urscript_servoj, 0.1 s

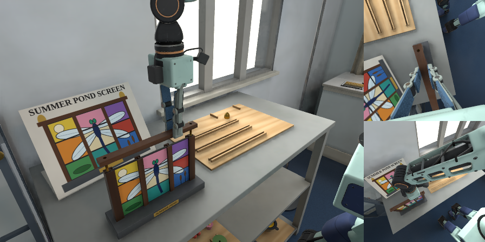R joints 3 32 42 101 -25 57 -33, 458 234 224, 0 0 -100, -99 16 0, 21. Torso joints 379. Base. Camera 83 585 504, 62 -63 -46, -72 -69 -3
servoj([0.0574, 0.5533, 0.7390, 1.7598, -0.4339, 1.0010, -0.5673])
rq_move(217)
set_torso([0.379])
set_base([0.000, 0.000, 0.0000])

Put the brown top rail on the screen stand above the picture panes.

servoj([0.0540, 0.5615, 0.7335, 1.7657, -0.4401, 0.9879, -0.5629])
rq_move(255)
